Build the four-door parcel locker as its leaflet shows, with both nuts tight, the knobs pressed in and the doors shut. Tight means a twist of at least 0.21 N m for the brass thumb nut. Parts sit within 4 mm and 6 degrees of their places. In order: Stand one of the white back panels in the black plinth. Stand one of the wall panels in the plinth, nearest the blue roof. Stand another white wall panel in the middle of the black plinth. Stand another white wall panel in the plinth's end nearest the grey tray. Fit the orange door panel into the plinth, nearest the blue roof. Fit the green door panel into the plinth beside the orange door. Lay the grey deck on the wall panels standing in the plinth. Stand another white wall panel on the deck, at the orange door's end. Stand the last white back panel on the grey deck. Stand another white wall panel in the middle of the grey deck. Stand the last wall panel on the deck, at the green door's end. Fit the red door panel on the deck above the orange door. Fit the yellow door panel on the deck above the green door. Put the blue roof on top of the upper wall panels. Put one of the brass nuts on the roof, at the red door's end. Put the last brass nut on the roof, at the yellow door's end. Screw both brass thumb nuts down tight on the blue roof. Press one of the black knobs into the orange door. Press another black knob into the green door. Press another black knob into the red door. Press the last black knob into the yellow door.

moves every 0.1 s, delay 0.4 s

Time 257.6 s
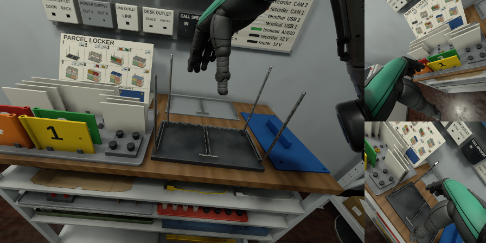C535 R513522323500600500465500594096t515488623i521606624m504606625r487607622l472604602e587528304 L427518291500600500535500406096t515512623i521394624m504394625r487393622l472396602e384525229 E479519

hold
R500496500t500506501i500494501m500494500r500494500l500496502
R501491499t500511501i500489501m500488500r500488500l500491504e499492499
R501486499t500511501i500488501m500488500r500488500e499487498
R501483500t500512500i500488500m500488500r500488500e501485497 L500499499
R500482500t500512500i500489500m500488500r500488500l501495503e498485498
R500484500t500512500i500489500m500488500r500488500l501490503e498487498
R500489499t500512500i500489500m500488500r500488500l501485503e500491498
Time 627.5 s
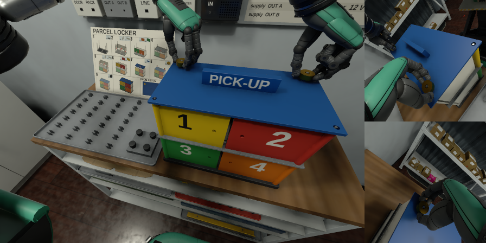C548 R568548328500600500597500474024t515527624i525565626m505566625r490543556l478542551e583489261 L498548349500600500422500562025t514474624i524434625m506435626r490458556l478459551e423516310 E515540

Rt500497500i499503500m501502500r500496505l501498505 Lm501498500l500500503
Ri500499500r500497504l501499503 Lr500500502l500500502
Rr500499504l500500503 Lm500501500r500500502l500500502
R500499500500493500500r500500502l500500502 L500499500500493500500r500500502
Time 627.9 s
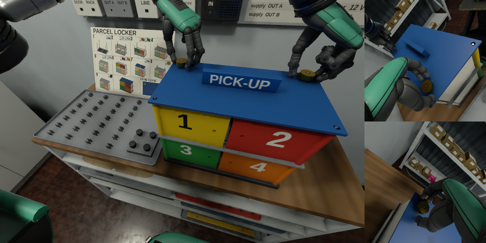C548 R568548328500600500597500474042t515519624i524576625m506576625r490543559l478541553e583489261 L498548349500600500422500562042t515481624i524426625m506424625r490459560l479461555e423516310 E515540

R500499500500481500500r500500502e508495489 L500499500500482500500r500500502l500500502
R500499499500467500500 L500499500500468500500r500500502e472494487
R500499498500455500500l501500501 L499499499500456500500
R500499498500448500500 L499498498501450500500l501500500
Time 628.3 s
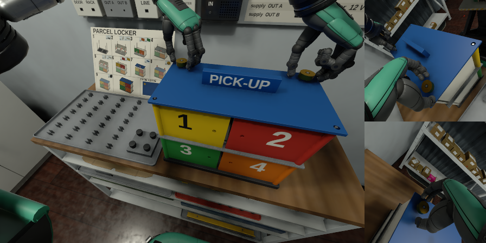C548 R568548328500600500597500474044t515517624i524576625m507576625r490540564l478540557e583489261 L498548349500600500421500562044t515483624i524424625m507424625r490459564l478461558e423516310 E515540

R500500499500446500500e538508466 L500499498501448500500
R500499500500445500500l500499500 L501499499501447499500e475486478
R500500500500445500500 L501499500501447499500
R500499499500445501500 L501499500500448499500e495476485
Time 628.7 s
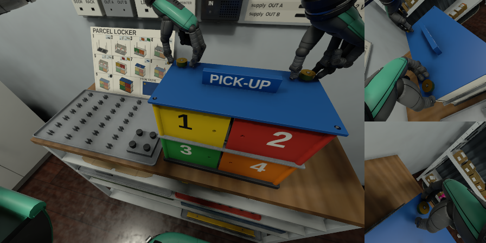C548 R569548328500600500597500524044t515517624i524576625m507576625r490540566l479540559e590487254 L497548349499600499402499517044t515483624i524424625m506424625r490459566l478461560e414514306 E515540

R501500499500445501500 L501499500500448500500
R501500500500445501500e526530478 L501499500501447501500
R501500501500446501500 L500499500501447501500
R501499501500446501500 L500499500501447501500
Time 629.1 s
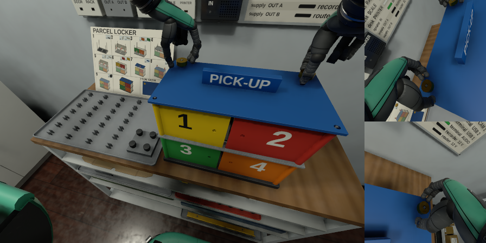C548 R568548328501600499552500585044t515517624i524576625m507576625r490540566l479539559e605492241 L497548349500600499415499447044t515483624i524424625m506424625r490459566l479461560e404509298 E515540

R501500501500446501500 L499500501501447501500e542471503
R501500501500445502500 L500499501501447501500
R501500500499445502500e495513526 L500499500500447501500
R500500500499445502500 L501499500500447501500
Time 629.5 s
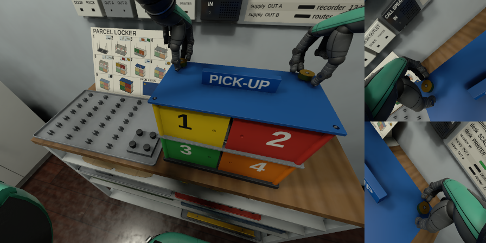C548 R568548328502600499479501598044t515517624i524576625m507576625r490540566l479539559e616504233 L497548349501600499473499404044t515483624i524424625m506424625r490459566l479461560e408498295 E515540

R499500500499445501500 L500500500500447502500e553493507
R499500500499451501500 L499500500499447502500
R499499500499460501500e480501533 L500500500499447501500e547505507
R499500500499474501500 L500500499499453501500
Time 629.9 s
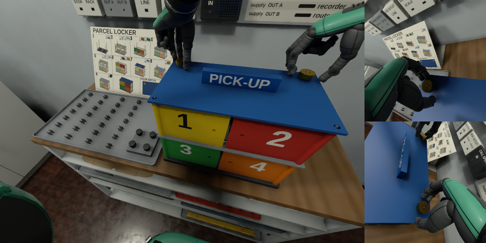C548 R568547328501600500417501556044t515517624i524576625m507576625r490540566l479539559e617512238 L497547349501600500545499411044t515483624i524424625m506424625r490459566l479461560e425488297 E515540

L500499499500462501500
L500499499500476501500
L500500499500489500500
hold
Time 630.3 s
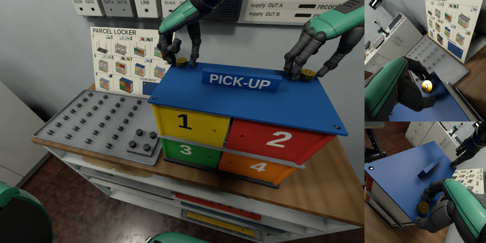C548 R568547328500600500400500495044t515517624i524576625m507576625r490540566l479539559e610514252 L497547349500600500593500464044t515483624i524424625m506424625r490459566l479461560e445488299 E515540

hold
hold
hold
hold
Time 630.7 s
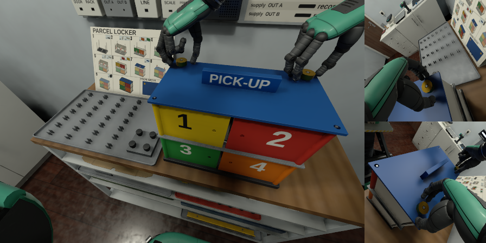C548 R568547328500600500400500490044t515517624i524576625m507576625r490540566l479539559e608514255 L497547349500600500600500493044t515483624i524424625m506424625r490459566l479461560e453491302 E515540

hold
L499500499
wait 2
Rt500501500i500499500 L500499500t500499500
Rt500505500i500495500m500495500 Lt500495500i500505500m500505500
R501499500i500495500 L501499500
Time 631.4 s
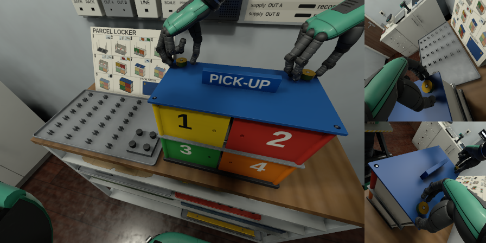C548 R568547328500600500400500491044t515517624i524576625m507576625r490540566l479539559e608514255 L497548349500600500600500493044t515483624i524424625m506424625r490459566l479461560e453491302 E515540

Rt500505500i500495500m500495500 L500499500t500495500i500505500m500505500
Rt500504500i500495500m500495500 L500499500t500496500i500505500m500505500
Rt500504500i500495500m500495500 Lt500496500i500505500m500505500
R499499500501501500500t500504500i500494500m500495500 L500499500500502500500t500496500i500505500m500505500
R499500500501511500500t500505500i500494500m500495500 L500500499500512500500t500495500i500505500m500505500
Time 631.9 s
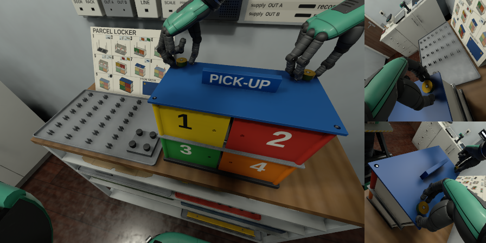C548 R569547328500600500400500491035t515521624i524572625m507572625r490540566l479539559e608514255 L497547349500600500600500493036t515479624i524428625m506428625r490459566l479461560e453491302 E515540

R500500499500524500500t500502500i500494500m500495500 L500500499500523500500t500495500i500505500m500505500e485492495
R500500499500539500500t500500499i500499500m500498500 L499500499500537499500t499500500i500505500m500500499
R501500499500549500500t502513497i498493498m499494498r500501499e519494461 L499500499500546499500t499492498i500503499m500503498e464489491
R501500499501554500500t503526492i497488496m499488495r500500497l500501498 L500499499500551500500t501479493i499508497m500509496r500500498l500500498
